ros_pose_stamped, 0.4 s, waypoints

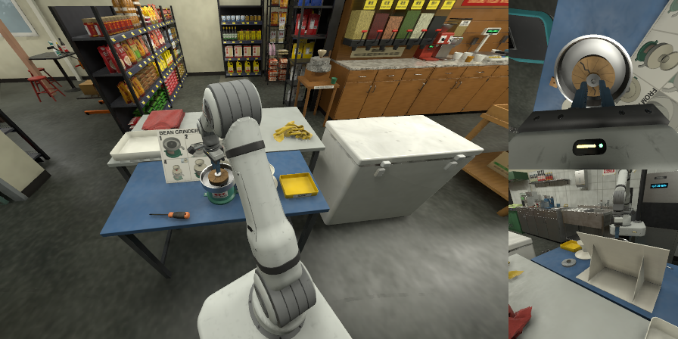R 622 -25 989, 0 0 -100, 98 17 0, 22. Camera -4 110 1558, 64 -35 -68, -48 -88 0
pose: {position: {x: 0.6215, y: -0.0254, z: 0.9892}, orientation: {x: 0.643, y: 0.766, z: -0.001, w: 0.000}}
gripper: {position: 0.0218}

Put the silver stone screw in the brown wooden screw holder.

pose: {position: {x: 0.6214, y: -0.0278, z: 0.9661}, orientation: {x: 0.643, y: 0.766, z: 0.000, w: 0.000}}
